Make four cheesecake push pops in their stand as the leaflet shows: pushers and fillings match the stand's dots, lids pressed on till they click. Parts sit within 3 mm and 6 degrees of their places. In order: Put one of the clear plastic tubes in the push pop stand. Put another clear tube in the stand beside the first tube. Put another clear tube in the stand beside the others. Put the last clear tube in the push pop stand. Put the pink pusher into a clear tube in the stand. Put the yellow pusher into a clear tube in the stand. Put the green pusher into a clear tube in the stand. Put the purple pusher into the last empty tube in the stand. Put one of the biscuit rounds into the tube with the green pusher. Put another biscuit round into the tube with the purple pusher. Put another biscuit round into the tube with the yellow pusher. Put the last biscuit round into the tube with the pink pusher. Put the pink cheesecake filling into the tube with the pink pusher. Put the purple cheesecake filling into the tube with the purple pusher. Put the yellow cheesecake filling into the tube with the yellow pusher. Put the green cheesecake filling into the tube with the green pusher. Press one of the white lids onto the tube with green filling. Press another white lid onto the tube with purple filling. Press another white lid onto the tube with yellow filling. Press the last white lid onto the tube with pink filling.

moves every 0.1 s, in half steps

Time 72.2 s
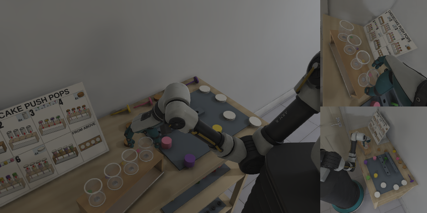C540 R489661389503600500401503514069t515505625i524588625m506589625r490540566l479539559e575657375

R501480496
R501468496
R502458501
R504448509
R504442522
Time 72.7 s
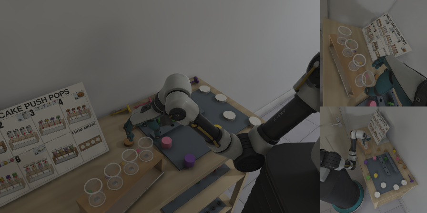C540 R489652390503600500401503514069t515505625i524588625m506589625r490540566l479539559e570655376

R508454546499504502500
R510472567499510504500
R513496585501518504500
R515512592502522507500
R515520594501528511500
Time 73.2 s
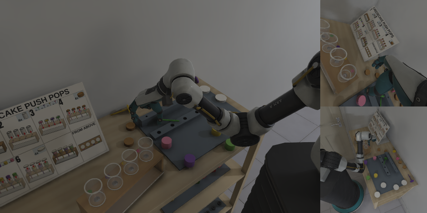C540 R491650409500600501403499526069t515505625i524588625m506589625r490540566l479539559e574653399

R515522592501530513500
R518522588501534513500
R518522582501534511500
R515520579501534511500
R511522578503534511500
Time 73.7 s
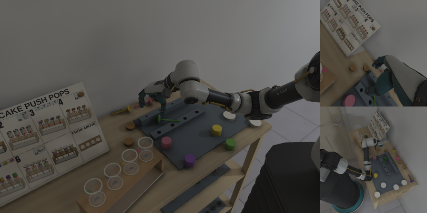C540 R495655430490600502415490552069t515505625i524588625m506589625r490540566l479539559e591647423

R512522576502534513500
R514524575502534513500
R514526577501534513500
R512528580501534511500
R510532582503534511500
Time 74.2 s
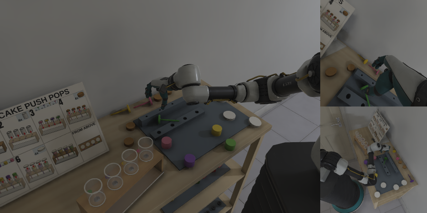C540 R498662450482598507435482573069t515505625i524588625m506589625r490540566l479539559e601639435

R506532583503532511500
R505534578501530511500
R505532576502528509500
R504530568502524509500
R500526558502518507500
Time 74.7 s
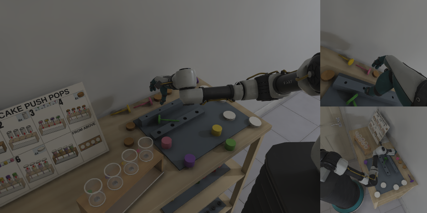C540 R499670468477596513454477586069t515505625i524588625m506589625r490540566l479539559e603636437

R498522545501512504500
R498518537501510502500
R499514527501506502500
R499510518501504502500
R500504508
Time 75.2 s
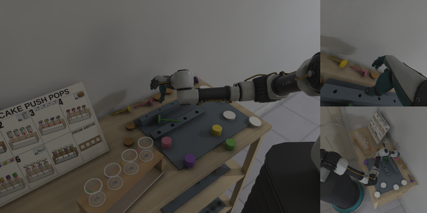C540 R498675478475596515461476589069t515505625i524588625m506589625r490540566l479539559e601637436

hold
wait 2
Rt500498500i499503501m500494499
Rt500493500i496508501m499478490
Rt501487499i494513499m499463472
Rt500486499i493513498m500465460
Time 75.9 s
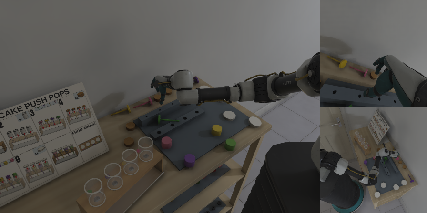C540 R498676478475596515461475589068t515495624i519600625m505556605r490540566l479539559e601638436

Rt500490498i497508498m500480464
Ri497504499m500495481
Ri499501500m501499491
Rm501499496
Rt500509502i500494502
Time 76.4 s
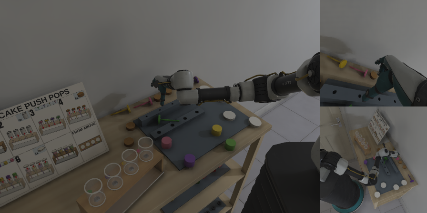C540 R498676478475596515461475589072t515488623i515605624m506544575r490540566l479539559e601638436

R499500504498500501500t500515502i500489502
R497504512495500505500i500488501
R495510519491500508500i499488500
R493514523488500513500i499490500
R492520529483498516500i500496500
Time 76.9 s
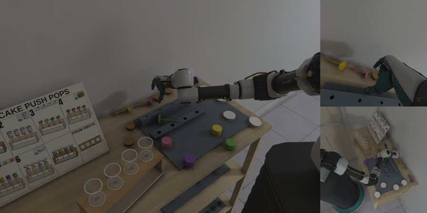C540 R497678482469595509462479590046t515504625i515586626m506543575r490540566l479539559e601636437

R491522533480498519500t500504499i500496500
R489526530477498521500t500508500i500497500
R487528530479498521500t500499500i500499500
R487530525485498516500t500502500i500495500m500500498r500500499l500500499
R486532521491500510500i500498500m500501500r501500500l500501500
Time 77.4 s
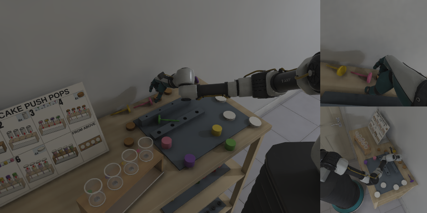C540 R493686489455589493463488592040t515508625i515582626m506543573r490540565l479539559e600635438

R487534517496500505500t500502500r500500501
R486534513t500502500m500500501r500500501l500500501
R490532507500500500500
R493528502t500498500
R496520499t501503500i501495500m500500499r500500499l500500499
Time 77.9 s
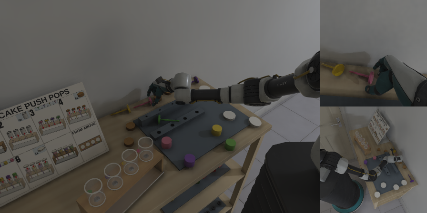C540 R490695492454588492463489592039t515509625i515582626m506544574r490540566l479539560e592639433

R499512498t500502500i500501500m499500500r500501500l501500500
R501504498i500497500m500500499r500500499
Ri500503500m500500501r500500501
R501496498
hold
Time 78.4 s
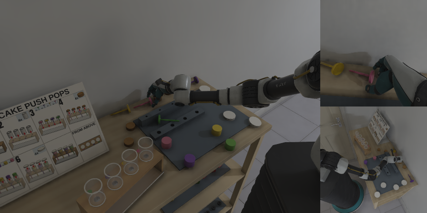C540 R490696492454588492463489592037t515511625i515582626m506544575r490540566l479539560e590640431

hold
Rm500500499
hold
Rt500504500i500496500
hold
Ri500495500
Rt500504500i500495500
Rt500504500i500494500
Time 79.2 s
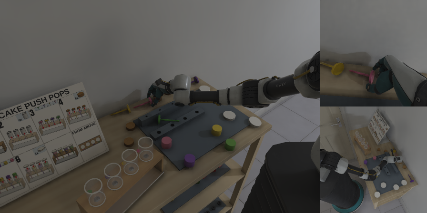C540 R490696492454588492463489592030t515516625i515577626m506544574r490540567l479539560e590640431

Rt500504500i500494500
Rt500505500i500494500
Rt500502499i500497499r500500499
Rt500506498i500494498m500500499l500500499
Rt501511498i501490498m500500497r500500497l500500497
Ri501490498r500500497
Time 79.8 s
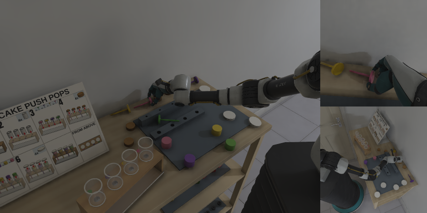C540 R490696492454588492463489592024t515519624i515572625m506544572r490540564l479539558e590640431

Rm500500497r500500497l501500497
Ri501490498m500500497r500500497
Rm500500497r500500497l500500498
Rm500500497r500500497l500500498
hold
R501488496m500500497r500501497l500501498
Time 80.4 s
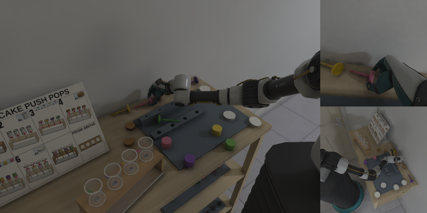C540 R490696492454588492463489592024t515519624i515572625m506544567r490540560l479539554e590640431

R501478496
R501466496m500500497l500501498
R504458495
R504444493t500510498m500501498r500501499l500501499
R501434488
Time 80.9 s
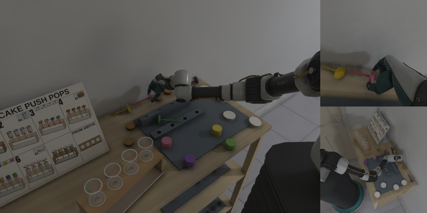C540 R490688491454588492463489592024t515519624i515572625m506544563r490541557l479541552e594637435

R496424476
R492424462502496499500r499501499l500501499
R483430443504486493500
R475440426507478490500
R472448417510472486500
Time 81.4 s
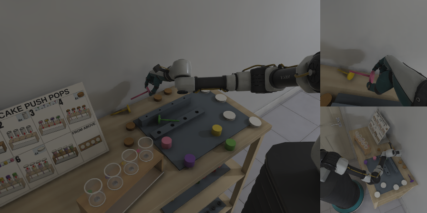C540 R487672481457590491456488589024t515520624i515572625m506545562r490542556l478542551e598631441

R473454413513470485500
R477454414513468485500
R482454416512468487500
R488454420513468489500
R489456422513468489500
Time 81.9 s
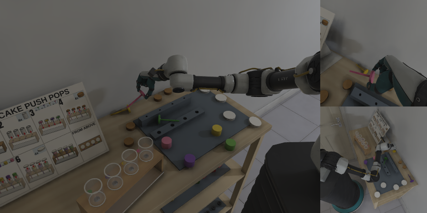C540 R482662461470595492434485573024t515520624i515572625m506545562r490542556l478542551e594634439

R490454426515468490500
R491456429515468490500
R493458429515468490500
R496458432515468492500
R499460437517468492500
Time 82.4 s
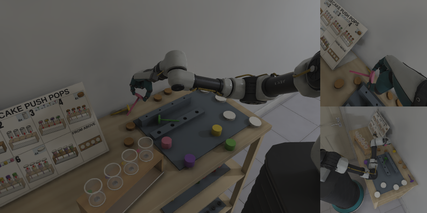C540 R481652444480598498415483551024t515520624i515572625m506545562r490542556l478542551e588638433

R500464440516468494500
R504466443516468494500
R507468446518468495500
R507468446518468497500
R507470448518468497500
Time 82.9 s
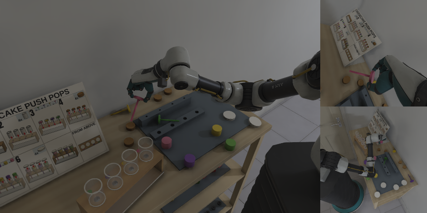C540 R482644431483598508404482523024t515520624i515572625m506545562r490542556l478542551e583641428

R508472448520468497500
R510474449520468497500
R512476451519470499500
R513476456519470499500
R515476456520470502500
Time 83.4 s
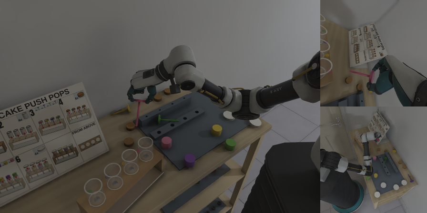C540 R484639420481596520402482494024t515520624i515572625m506545562r490542556l478542551e579645421

R515478456520470502500
R515478456520470502500
R512480458520470502500
R514482458520470504500
R513484460522470504500
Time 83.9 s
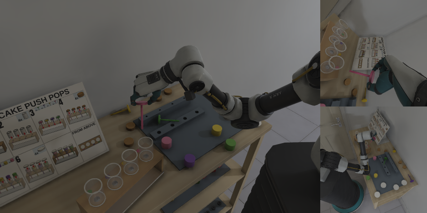C540 R486635412474592529406484469024t515520624i515572625m506545562r490542556l478542551e577649413

R515486463522472504500
R513486462521472506500
R513486462521472506500
R512486464523472507500
R512484464523472508500
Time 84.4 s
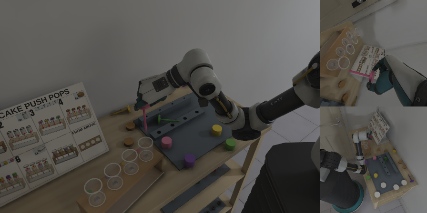C540 R489631403460583539419488443024t515520624i515572625m506545562r490542556l478542551e576653404

R512482464523472508500
R512482464522474510500
R512482466522474510500
R514484466522476510500
R513486468522478510500
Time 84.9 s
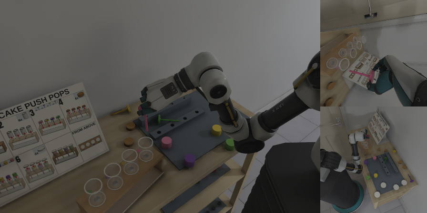C540 R491627395444571543435495424024t515520624i515572625m506545562r490542556l478542551e576656393

R507492469519482507500
R502498470513488506500
R498512470507492504500
R496526476
R496526484
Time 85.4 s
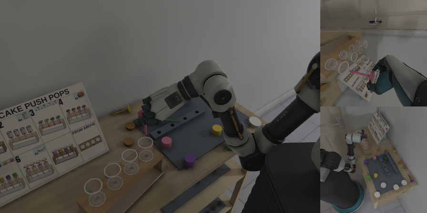C540 R491629388437564544443500418024t515520624i515572625m506545562r490542556l478542551e578658378

R498518491
R501508496
hold
hold
hold
R499502496
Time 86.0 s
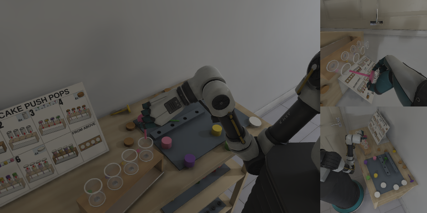C540 R491632388437564544443500418024t515520624i515572625m506545562r490542556l478542551e580659376

R499510496
R501518496
R503524497
R501532496
R501538496
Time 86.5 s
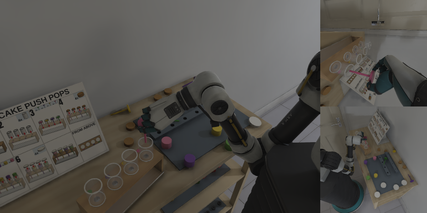C540 R491637388437564544443500418024t515520624i515572625m506545562r490542556l478542551e585661375

R499540496
R500538494
R499534496
R501528496
R501520498t502510499r500501500
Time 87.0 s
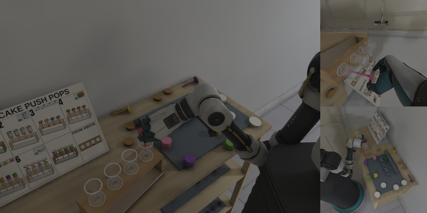C540 R491646387437564544443500418024t515520624i515572625m506545562r490542556l478542551e592662375

R501514498
R501508498
R501506498
hold
hold
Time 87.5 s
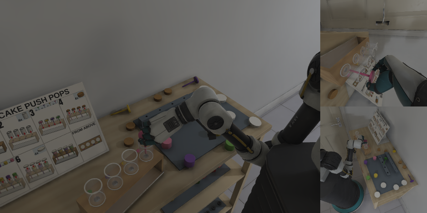C540 R491649387437564544443500418024t516520625i515572625m506545562r490543556l478542551e594663375

hold
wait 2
R502500499502500499500t499510498
R502502499
R503506497504500499500
R501506498504500499500
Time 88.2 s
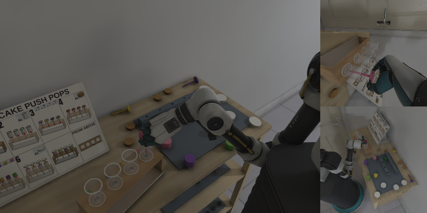C540 R491650387437564545443502418024t514520624i515572625m506545562r490543556l478542551e595663374

R501508498
R501508498
R501508496
R501506496
hold
